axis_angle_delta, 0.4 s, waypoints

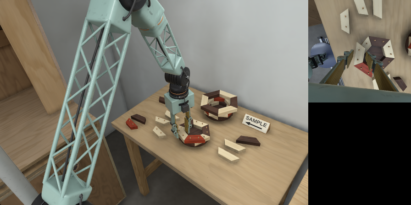R 677 110 90, 0 0 -100, 94 -35 0, 53. Base. Camera 45 -459 927, 52 62 -60, 70 -71 -13

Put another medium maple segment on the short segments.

position: -1.5 6.4 4.2; rotation: 0.06 0.04 1.00 3.5
base: 0.0 0.0 0.0
